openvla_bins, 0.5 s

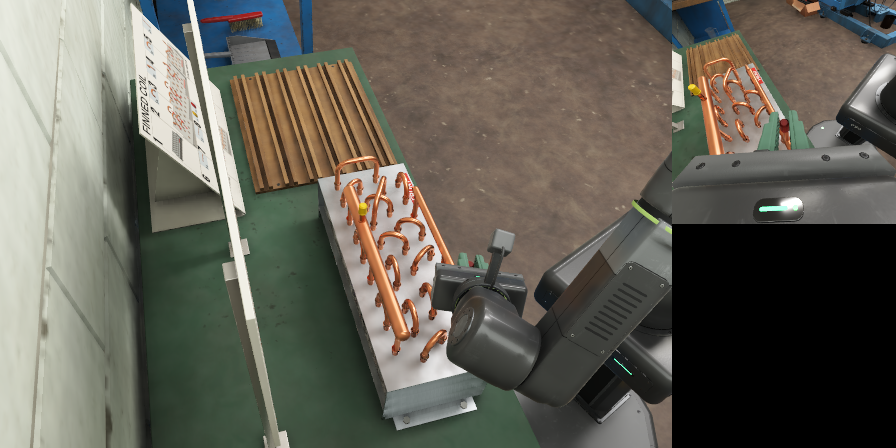R 192 56 821, 13 -31 94, 99 13 -9, 12. Base. Camera 926, 1 -62 -78

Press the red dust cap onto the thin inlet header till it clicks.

128 133 135 128 128 128 0 128 128 128
